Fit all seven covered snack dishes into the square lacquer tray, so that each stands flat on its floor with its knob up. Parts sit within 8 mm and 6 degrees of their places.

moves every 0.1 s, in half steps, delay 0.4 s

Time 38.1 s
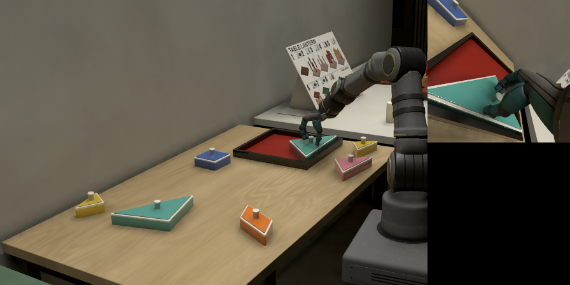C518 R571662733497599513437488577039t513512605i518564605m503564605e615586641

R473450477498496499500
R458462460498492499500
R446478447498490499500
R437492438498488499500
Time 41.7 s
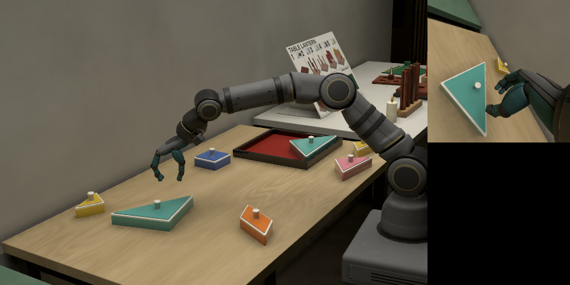C518 R464650628501600500402500518036t512515604i518564605m503564605e568601629

R498532499
R501522503
R501514503
hold
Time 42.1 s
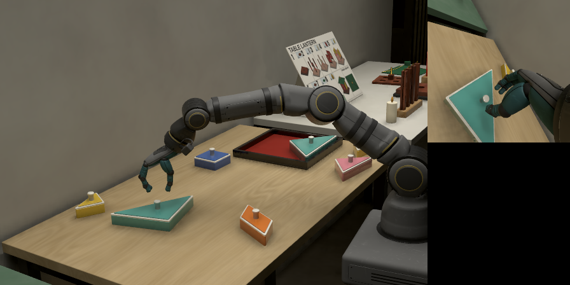C518 R459656623501600500401501515036t512515604i518564605m503564605e563606627

hold
hold
hold
hold
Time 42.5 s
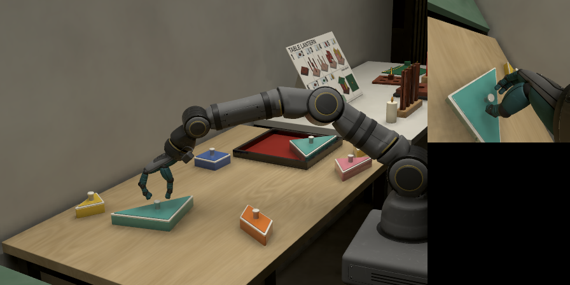C518 R459659623501600500401501515036t512515604i518564605m503564605e563606627

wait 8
R502502501
R500506500
R499510502
R497514501
R497516501
R500518500
R500514500
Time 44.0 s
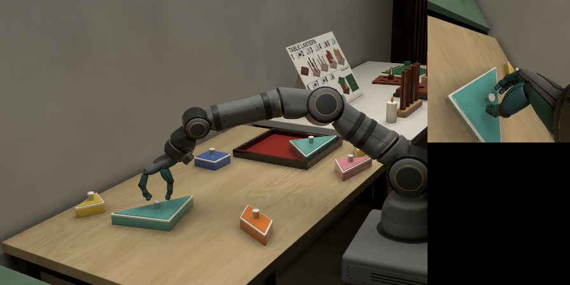C518 R459660623501600500401501515036t512515604i518564605m503564605e563607627

R500510500
R499506502
hold
hold
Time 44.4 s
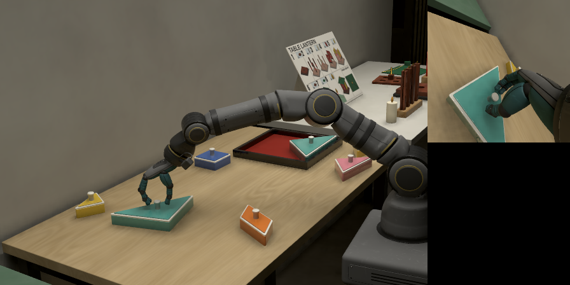C518 R458663623501600500401501515036t512515604i518564605m503564605e562607627

hold
R502498501t501502500i500498500m500498500
Rt501504500i500496500m500495500
Rt500504500
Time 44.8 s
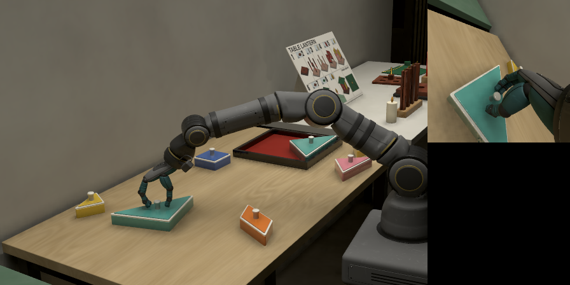C518 R458664623501600500401501515036t512515604i518564605m503564605e562608627

Rt500504500i500497500m500495500
Rt500504500i500496500m500495500
Rm500495500
Rt500504500i500497500m500495500
Rt500504500i500497500m500495500
Rt500504500i500497500m500495500
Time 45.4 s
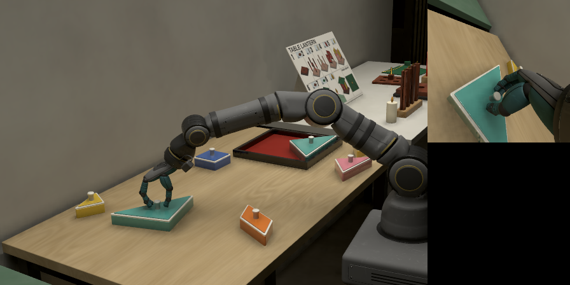C518 R458664623501600500401501515027t513520604i518559605m503558605e562607627

Rt500504500i500497500m500495500
Rt500504500i500497500m500495500
Rt500504500i500497500m500495500
Rt500504500i500497501m500501500
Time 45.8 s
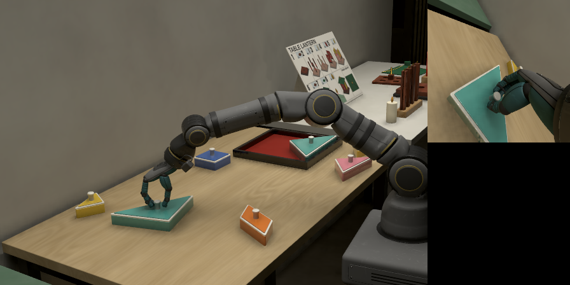C518 R458664623501600500401501515017t513524604i518555605m503552605e562607627

Rt500502500i500496500m500501499
Rt500499500i500495500
Rt500504499i500498499m500496499
Rt500508497i499496498m500494499
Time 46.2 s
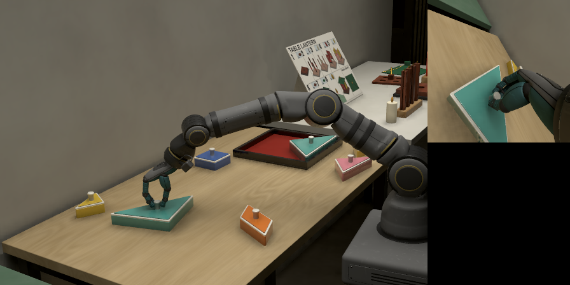C518 R458664623501600500401501515010t513528605i518552605m503548606e562607627

Rm500495499
hold
Ri500496499
hold
hold
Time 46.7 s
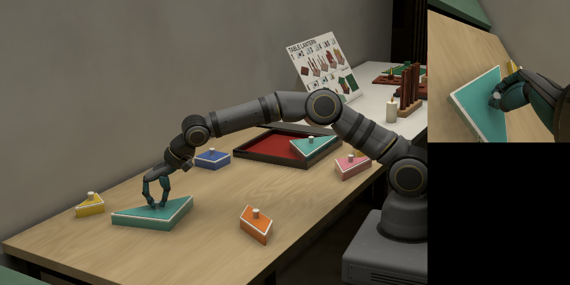C518 R458664623501600500401501515007t513529604i518551605m503547605e562608627

R502494501
R502490501
R502482501
R501476503t501508498i500495498
R500472500t501509498i499494498
R500470500t501510497m501496498
R500474500i499494498
R502480501i500493498
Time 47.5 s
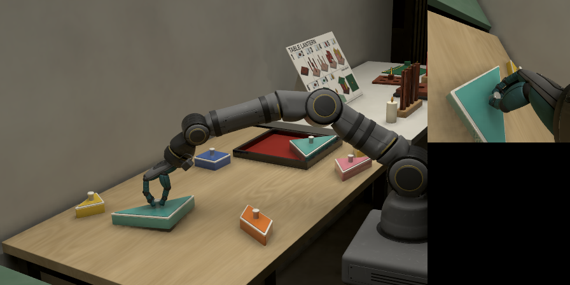C518 R458662623501600500401501515007t513529604i518551605m503547605e563607627

hold
R502494501
hold
hold
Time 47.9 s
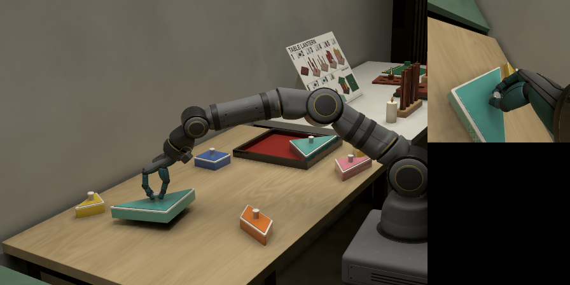C518 R458658623501600500401501515007t513530604i517551605m504547605e563607627

hold
hold
hold
hold
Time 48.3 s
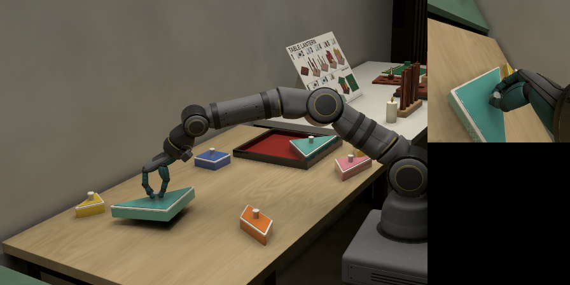C518 R458658623501600500401501515007t513530604i518551605m504547605e563607627

hold
R502492501
R502488501
R502478501
R502470501
R501458503
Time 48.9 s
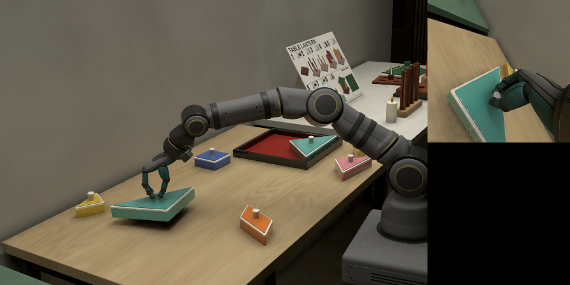C518 R458658623501600500401501515007t513530604i518551605m504547605e563607627

R503452506
R511450517500504500500
R525454531500506500500
R538464549502510501500
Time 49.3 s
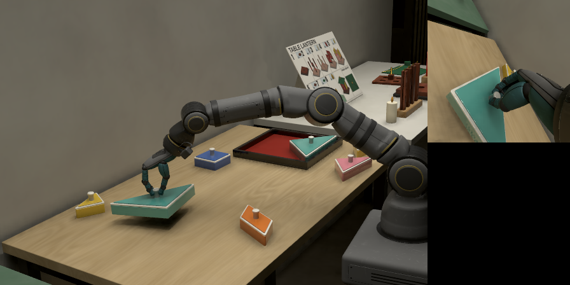C518 R458654623501600500401501515007t513530604i518551605m504547605e563606626

R551476562502512501500
R558488575502514501500e555456528
R563494582500516500500
R566496586501518498500
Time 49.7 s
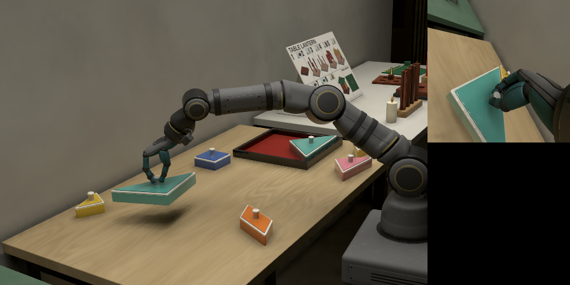C518 R461646626500600500401500517007t513530604i518551605m504547605e566602627

R569496588501518498500
R573496590503518499500
R572496591502518501500
R572496591502520501500
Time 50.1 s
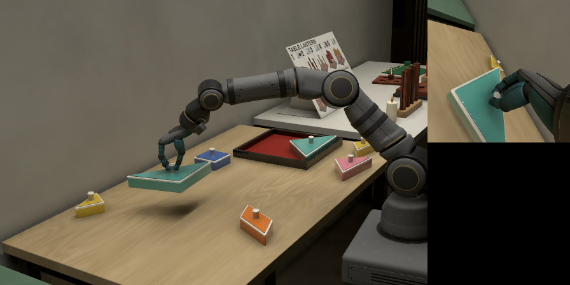C518 R471644640500600501403500526007t513530604i518551605m504547605e577594632

R571496589500520500500
R570498590501520498500
R570498590503518499500
R571500593503518499500
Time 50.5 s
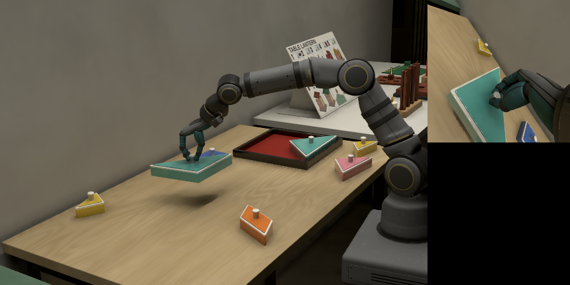C518 R484644656500600502407499537007t513530604i518551605m504547605e587589633

R572500591502518501500
R572498591502518501500
R573496590502518501500
R573494590503520499500
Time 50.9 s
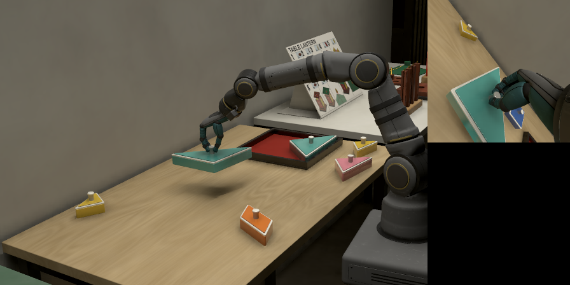C518 R497644672500600503412499548007t513530604i518551605m504547605e594586633

R573496590501520498500
R570496590501518498500
R569496592502518501500e518504525
R569496592502518501500
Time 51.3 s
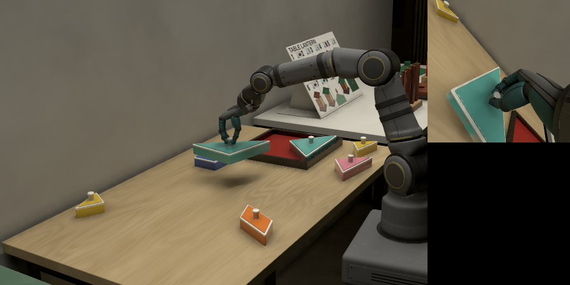C518 R510644689499600504418497558007t513530604i518551605m504547605e599584633

R569496592502520501500
R569498592503520499500
R569498592503518499500
R571496593502518501500
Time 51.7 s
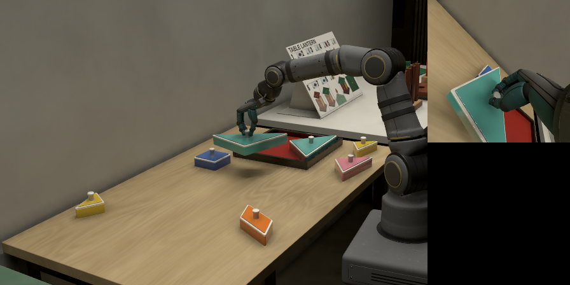C518 R523644706500600505426497567007t513530604i518551605m504547605e602585637

R571496593502518501500
R570496590502520501500
R568498587503518499500
R567498584503518499500
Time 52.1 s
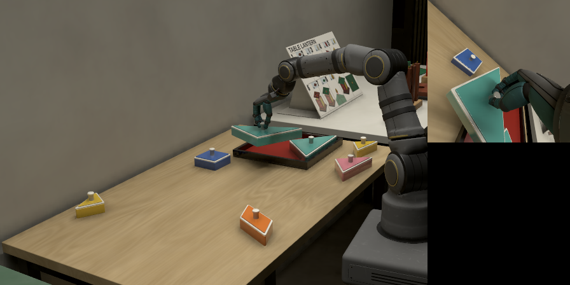C518 R536644723501600506434496575007t513530604i518551605m504547605e604587643

R565498583502518501500
R561498579502516501500
R558498575504516502500
R552498565503514499500t499509497i499492497m500497499
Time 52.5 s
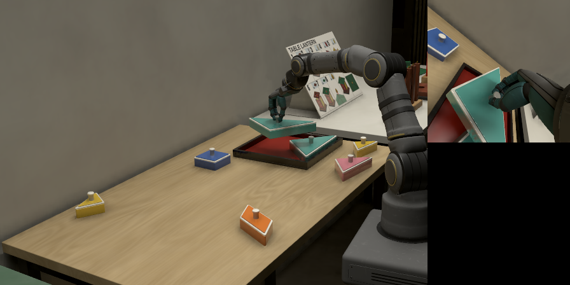C518 R549644739501600506444496583007t513530604i518551605m504547605e605592650

R543500556503512499500
R531512541503508499500
R521524529502506501500
R511530514
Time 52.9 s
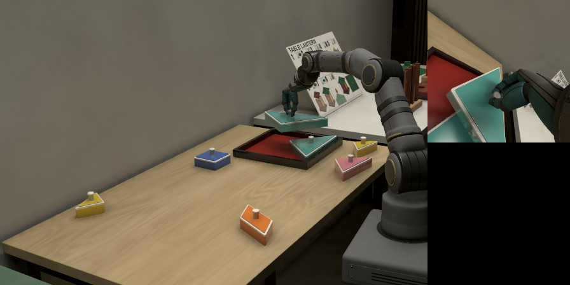C518 R560644754501600507453495588007t513530604i518551605m504547605e606598658

R503526506
R500520500
R498512499
R499506497
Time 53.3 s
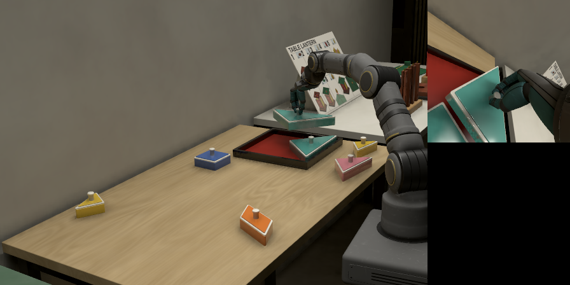C518 R565647761502600507457494590007t512530604i518550605m504548606e606602662

Rt501509497m500496498
hold
hold
hold
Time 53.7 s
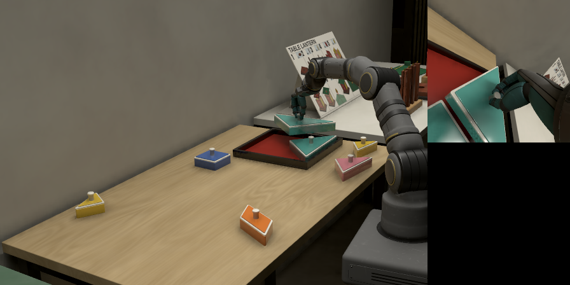C518 R566651762502600508458494590007t512530604i518550605m503548606e606602662

hold
hold
R498498499
hold
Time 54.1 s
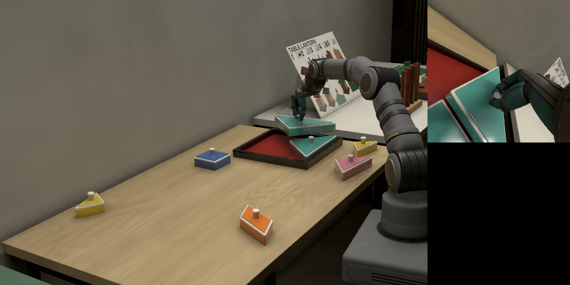C518 R566651761502600508458494590007t513530604i518550605m503547605e606602662

hold
hold
hold
hold
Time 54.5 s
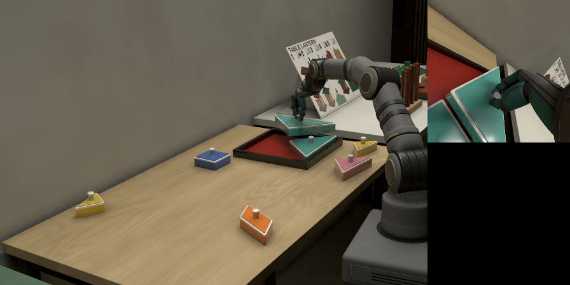C518 R565651761502600508458494590007t513529604i518550605m503547605e606602662

hold
hold
R498498499
R497502501
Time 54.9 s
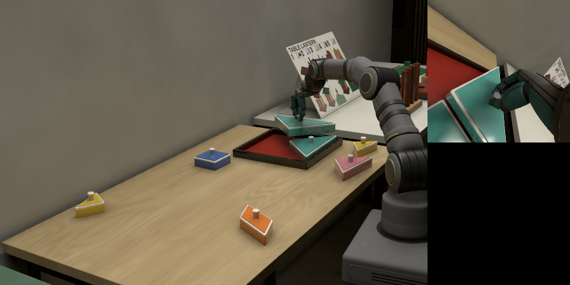C518 R565651761502600508458494590007t513529604i518550605m503547605e606602662

R496506503
R495510504
R496512503
R499516502t502509497m500497499
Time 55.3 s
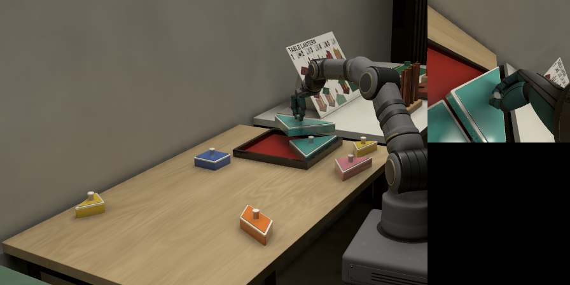C518 R565652761502600508458494590007t513529604i518550605m503547605e606602662

R500518500
R500518500
R501518498500502500500
R503516499
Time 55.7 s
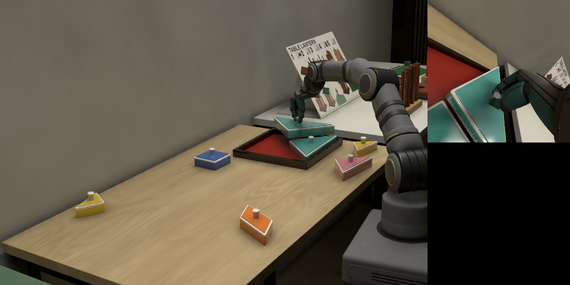C518 R565654762502600508458494590007t513529604i518550605m503547605e605603663

R503516499
R503514499
R503510499
R503504499
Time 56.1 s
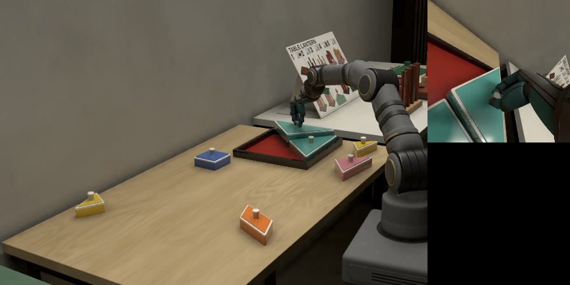C518 R565658762502600507458494591007t513529604i518550605m503547606e605604663

R501502498
hold
hold
hold
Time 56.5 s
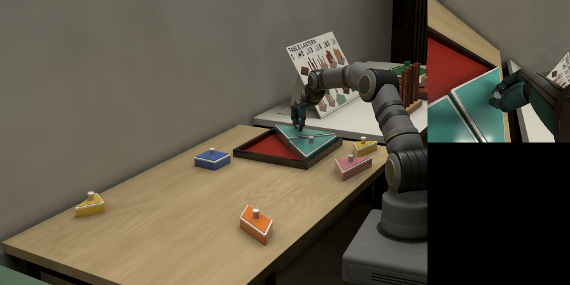C518 R565661762502600507458494591007t513529604i518550605m503547606e606604663

hold
hold
hold
hold
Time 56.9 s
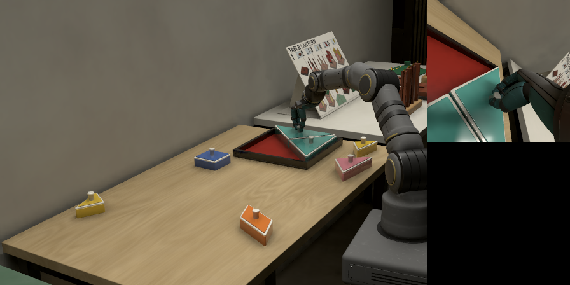C518 R566661762502600508458494591007t513529604i518550605m503547606e606604663

hold
R500498500
R501500498499498497500
R503502499
hold
R502500501
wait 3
Rt500505499i500496499m500499500
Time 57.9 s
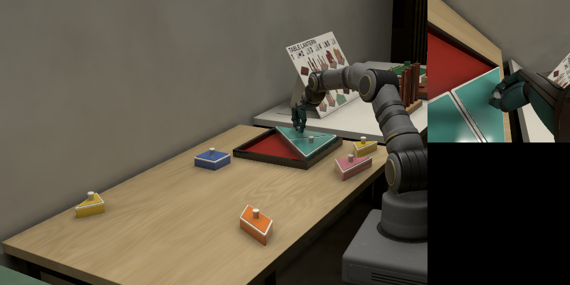C518 R566662762503600507458495590008t513529604i518551605m503547606e606604663

Rt499500500i500499500m500500501
Rt500499500i500501500m500501500
R500500500t500499500i500502500m500502500
Rt500498499i500502499m500503499
Rt500497500i500503500m500503500
Rt500491500i500508500m500511499
Rt500491500i500509500m500512499
Rt500493500i500506500
Ri500503500m501505500
hold
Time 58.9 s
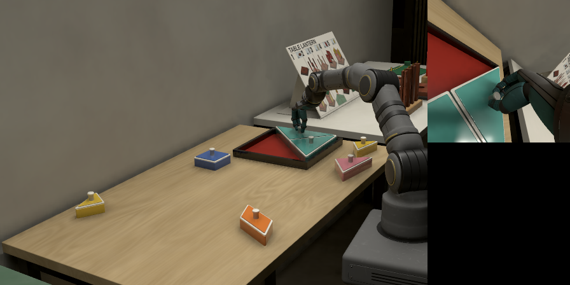C518 R566662762503600507458495590017t513524604i518555605m503552606e606604664

hold
hold
hold
R498496499
R498490499
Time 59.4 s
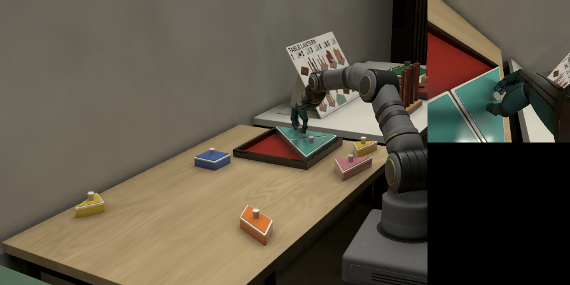C518 R566662762503600507458495590032t513517604i518561605m504562605e606604664

R500480500
R500472500
R501462498
R498456495
R493456478500498500500
R488460462500496500500
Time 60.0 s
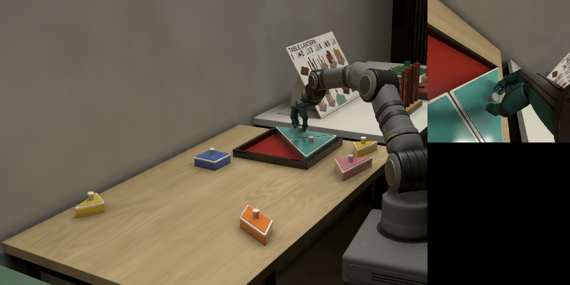C518 R566659762503600507458495590032t513517604i518561605m504562605e606604663

R481470441498494499500e513454457
R476482425498494499500
R472492411498494499500
R467496402497492501500
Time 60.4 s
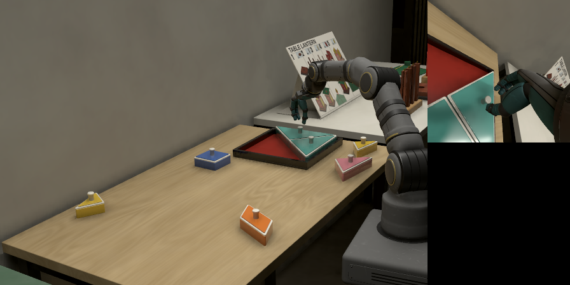C518 R565652759503600507457494590032t513517604i518561605m504562605e606600660

R466498397497492501500
R467498393497492501500
R467500390498492499500
R466502388496492500500
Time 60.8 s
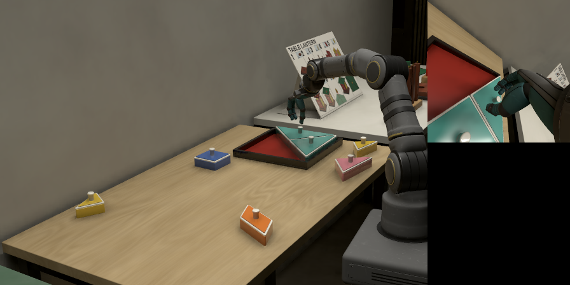C518 R560649744503600507453495588032t513517604i518561605m504562605e608590649

R464500387496492500500
R464498387496490500500
R468498389498490499500
R468502391498492499500
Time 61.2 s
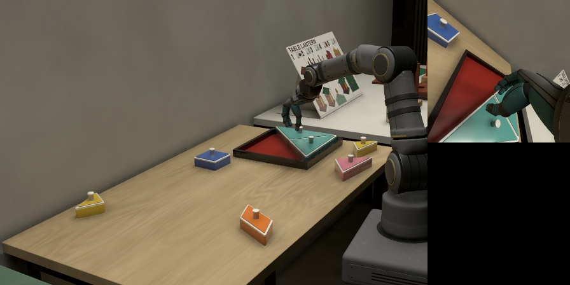C518 R554649724502600506449495586032t513517604i518561605m504562605e608583635

R468500391497492501500
R468498391496492500500
R467496390496490500500
R467498390496492498500
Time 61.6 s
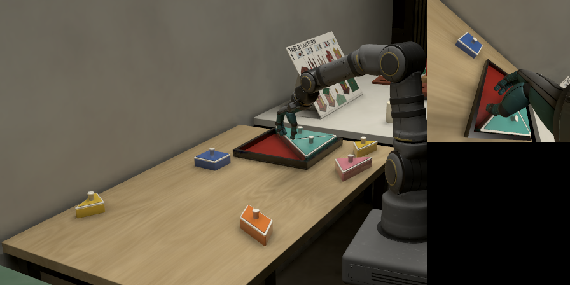C518 R548649703501600506444496583032t513517604i518561605m504562605e609580620

R466500392497492501500e512508434
R467500393497492501500e512510437
R467500395497490501500e514512442
R466498392496490498500
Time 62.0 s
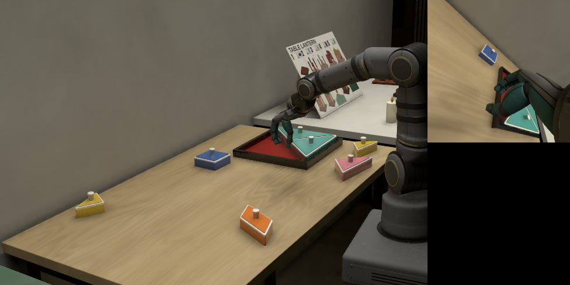C518 R542649682501600504439497580032t513517604i518561605m504562605e611579607

R467500393496492498500
R470502392496492500500
R470502392497492501500
R467500390497490501500
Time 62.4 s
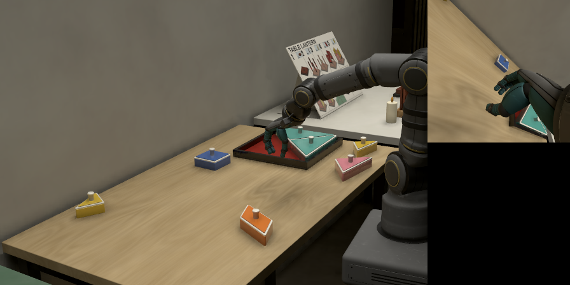C518 R536649663501600503435498576032t513517604i518561605m504562605e614581596

R465502389498490499500
R465500389497492501500e512506486
R466500392497492501500e510500498
R468500396496492500500e505498507
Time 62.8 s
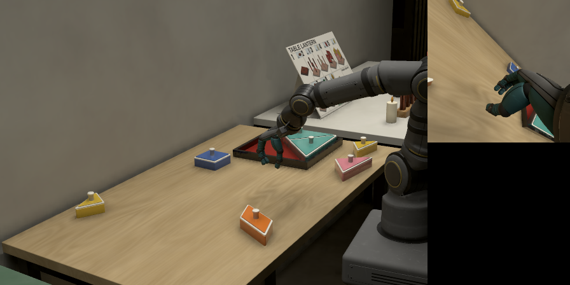C518 R531649642501600502431499573032t513517604i518561605m504562605e618584588

R471500404496492500500e500500504
R475500413497492501500e495502497
R477502423
R479510435498494499500
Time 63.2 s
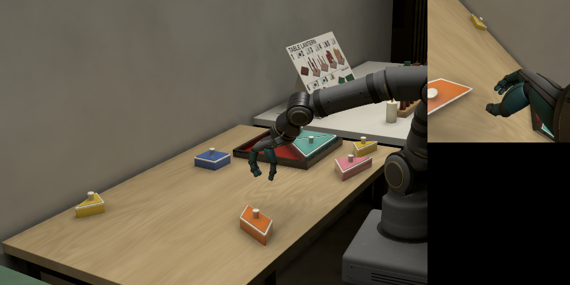C518 R525649622500600501428499569032t513517604i518561605m504562605e619585586

R484524456498496499500
R491536475e484498505
R494538490e487498504
R496534498e488500501
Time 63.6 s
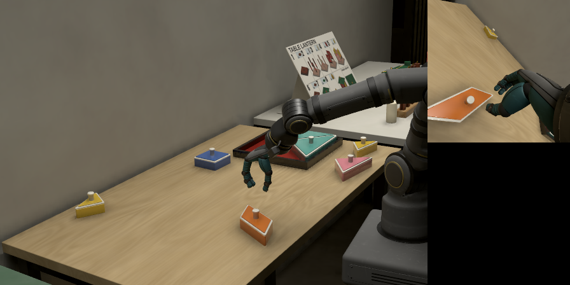C518 R520650607500600501425500566032t513517604i518561605m504562605e618585585

R499524502
R498516504
hold
hold
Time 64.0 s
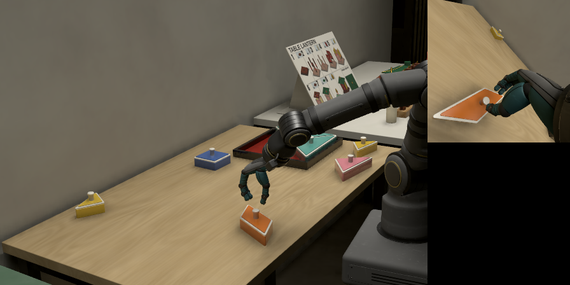C518 R519656603501600500424500565032t513517604i518561605m504562605e615585585

hold
hold
hold
hold
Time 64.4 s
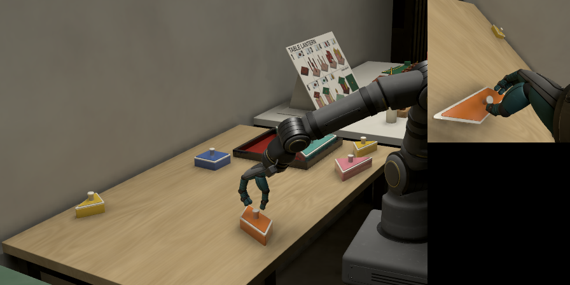C518 R519658603500600500424500565032t513517604i518561605m504562605e614585585

R500500504
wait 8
R500502500
R501506498
R502512496
R500516496
R499518497
R499518497e492498503
